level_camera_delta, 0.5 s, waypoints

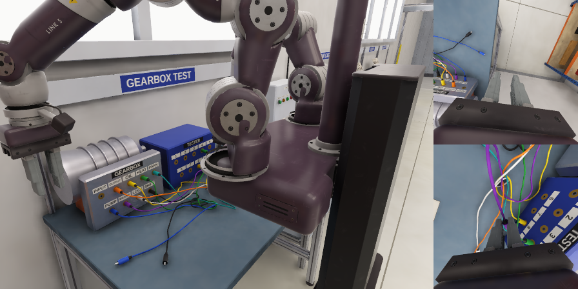R 3 454 1018, -30 95 10, -95 -29 -10, 13. L -322 255 452, 0 100 0, -61 0 -79, 25. Base. Camera 1431, 0 36 93, 100 0 0

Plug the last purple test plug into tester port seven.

R457503489541447505488 L500500500 B500500500
